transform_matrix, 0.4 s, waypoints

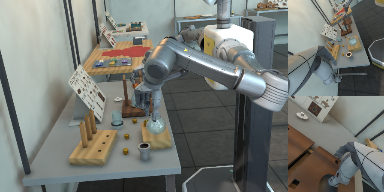R 497 -733 37, 0 0 -100, 100 3 0, 77, tips 11 4 134, 26 98 136, 7 97 136, -11 43 71. L 443 518 315, 0 0 -100, -45 89 0, 20, tips 14 -25 134, 16 -77 135, 7 -47 80, -11 -44 71. Base. Camera 456 1425 727, 1 -94 -35, -100 2 -7
right matrix: -0.034 0.999 0.002 0.497 0.999 0.034 0.001 -0.733 0.001 0.002 -1.000 0.037; gripper: 0.077; thumb: 0.011 0.004 0.134; index: 0.026 0.098 0.136; middle: 0.007 0.097 0.136; ring: -0.011 0.043 0.071
left matrix: -0.892 -0.451 0.001 0.443 -0.451 0.892 -0.004 0.518 0.001 -0.004 -1.000 0.315; gripper: 0.020; thumb: 0.014 -0.025 0.134; index: 0.016 -0.077 0.135; middle: 0.007 -0.047 0.080; ring: -0.011 -0.044 0.071
base: 0.000 0.000 0.000

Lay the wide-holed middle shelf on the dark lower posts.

right matrix: -0.034 0.999 0.002 0.497 0.999 0.034 0.002 -0.734 0.002 0.002 -1.000 0.034; gripper: 0.063; thumb: 0.013 0.012 0.134; index: 0.026 0.091 0.136; middle: 0.007 0.089 0.136
left index: 0.016 -0.076 0.135
